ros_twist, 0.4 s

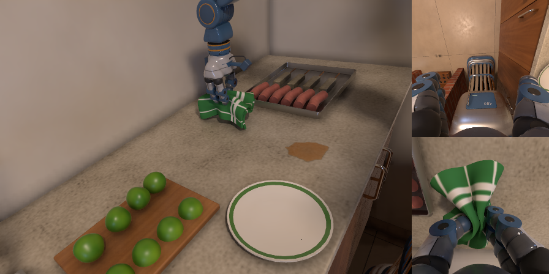R 105 -669 995, 0 0 -100, 100 0 0, 11, tips 0 -20 117, 15 14 122, -15 15 121. L 483 -10 1120, 0 0 -100, 0 -100 0, 115, tips 0 72 116, 15 -71 117, -15 -71 117. Camera 681 -220 1318, -62 -58 -53, -62 77 -13

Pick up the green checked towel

right_twist: {linear: {x: 0.001, y: -0.001, z: 0.021}, angular: {x: 0.00, y: 0.00, z: 0.00}}
right_gripper: {position: 0.000}
right_thumb: {thumb_x: 0.000, thumb_y: 0.000, thumb_z: 0.000}
right_index: {index_x: 0.000, index_y: 0.000, index_z: 0.000}
right_middle: {middle_x: 0.001, middle_y: -0.003, middle_z: -0.002}
left_twist: {linear: {x: 0.000, y: 0.000, z: 0.000}, angular: {x: 0.00, y: 0.00, z: 0.00}}
left_gripper: {position: 0.115}
left_thumb: {thumb_x: 0.000, thumb_y: 0.000, thumb_z: 0.000}
left_index: {index_x: 0.000, index_y: 0.000, index_z: 0.000}
left_middle: {middle_x: 0.000, middle_y: 0.000, middle_z: 0.000}
